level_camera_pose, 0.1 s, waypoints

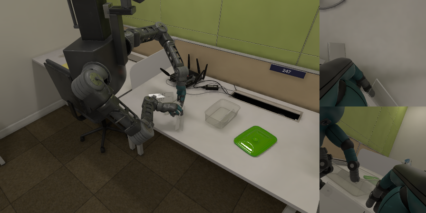R 96 886 1057, 58 81 11, 80 -53 -28, 48, tips 15 -2 125, 21 61 126, 4 61 125, -9 33 67. L 119 862 1122, -14 67 -73, -12 -74 -66, 22, tips 15 -21 124, 16 -73 125, 7 -44 74, -10 -40 66. Base. Camera 955, -2 61 79, 100 4 0
R524722514558581511580447472048t500500500i500500500m500500500r500500500 L530715531486567427488426434022t500500500i500500500m500500500r500500500 B500500500

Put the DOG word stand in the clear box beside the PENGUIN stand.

R529727514558581510580447472048m500499499 L530715531487567427489426434021i500501501m500501500r500501499
